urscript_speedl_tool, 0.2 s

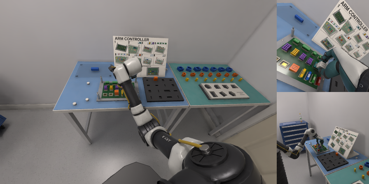R -24 484 530, 0 100 0, -9 0 100, 14, tips 15 31 124, 24 60 125, 7 61 125, -10 42 56, -22 41 51. Base. Head -36 40. Camera 574, 7 73 68, 100 -9 0

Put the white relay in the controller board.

speedl(in_tool([0.154, -0.051, 0.000, 0.00, 0.00, 0.00]), a=5)
rq_move(254)
set_thumb([0.000, 0.000, 0.000])
set_index([0.000, 0.000, 0.000])
set_middle([0.000, 0.000, 0.000])
set_ring([0.000, 0.000, 0.000])
set_little([0.000, 0.000, 0.000])
set_base([0.000, 0.000, 0.00])
set_head([0.00, 0.00])
